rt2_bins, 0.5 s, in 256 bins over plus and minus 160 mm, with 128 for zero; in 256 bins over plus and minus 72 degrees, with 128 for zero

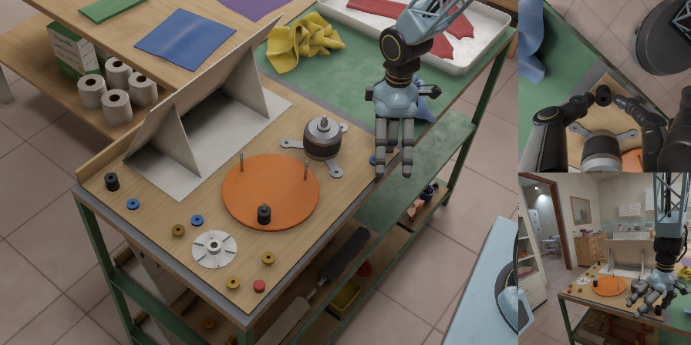R 460 -429 50, -2 3 -100, -50 87 4, 32, tips 0 -29 176, 30 125 157, 0 26 178, -30 124 157. Camera 212 578 1102, 33 -55 -77, -86 -51 0

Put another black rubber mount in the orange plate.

0 128 128 129 128 128 128 243 128 137 124 128 119 134 128 114 122 128 119 135
